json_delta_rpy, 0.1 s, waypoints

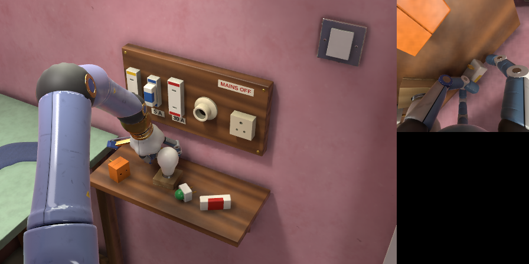R 669 218 813, 42 1 -91, 91 4 42, 74, tips 0 22 115, 49 28 147, -49 28 147. Camera -210 -335 1672, 72 35 -60, 43 -90 0

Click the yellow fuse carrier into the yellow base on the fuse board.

{"arm": {"position": {"x": -0.7, "y": 0.0, "z": -0.1}, "rotation": {"roll": 0.1, "pitch": -0.3, "yaw": 0.2}, "grip": 0.51, "thumb": {"thumb_x": 0.0, "thumb_y": -0.4, "thumb_z": -3.4}, "index": {"index_x": 0.1, "index_y": 0.0, "index_z": -0.1}, "middle": {"middle_x": -0.2, "middle_y": 0.1, "middle_z": 0.4}}}
